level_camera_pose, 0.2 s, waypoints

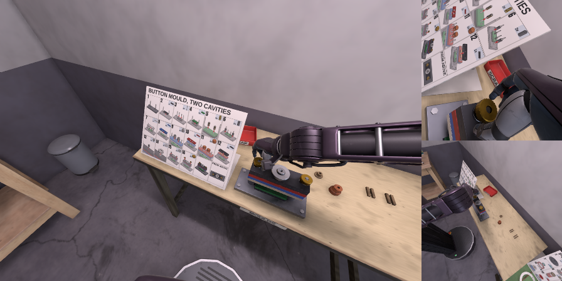R 156 407 299, 1 100 0, -29 0 96, 27, tips 12 12 105, 13 67 105, 5 36 62, -9 34 55, -18 33 50. Base. Camera 561, 0 72 69, 100 0 0
R539602325501600500471500596027t500500500i500500500m500500500r500500500l500500500 B500500500

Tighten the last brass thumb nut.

R539602325500600500444501583027t500499500m499500500l500500499
